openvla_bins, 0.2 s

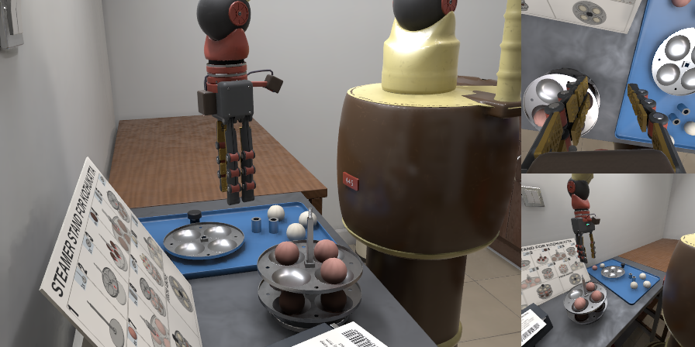R -47 20 861, 3 95 31, -43 -27 86, 54. Camera 490, -2 -95 -31

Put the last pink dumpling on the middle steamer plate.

98 134 146 128 123 127 103
